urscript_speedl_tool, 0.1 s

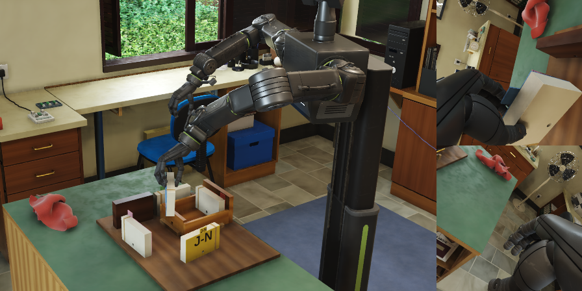R -111 757 2126, 0 100 0, -87 0 -49, 42, tips 13 12 105, 17 66 106, 3 67 105, -10 67 102, -23 69 92. L -116 758 1539, 2 93 -36, 100 1 7, 19, tips 13 -23 104, 17 -54 105, 3 -54 105, -10 -54 102, -23 -51 92. Base. Camera 1835, 1 38 92, 100 -3 0

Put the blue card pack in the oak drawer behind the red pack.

speedl(in_tool([0.000, 0.000, 0.000, 0.00, 0.00, 0.00]), a=5) # right
rq_move(121) # right
set_thumb([0.000, 0.000, 0.000]) # right
set_index([0.000, 0.000, 0.000]) # right
set_middle([0.000, 0.000, 0.000]) # right
set_ring([0.000, 0.000, 0.000]) # right
set_little([0.000, 0.000, 0.000]) # right
speedl(in_tool([0.085, 0.028, -0.021, 0.52, 0.09, 1.44]), a=5) # left
rq_move(241) # left
set_thumb([0.000, 0.000, 0.000]) # left
set_index([0.000, 0.000, 0.000]) # left
set_middle([0.000, 0.000, 0.000]) # left
set_ring([0.000, 0.000, 0.000]) # left
set_little([0.000, 0.000, 0.000]) # left
set_base([0.000, 0.000, 0.00])
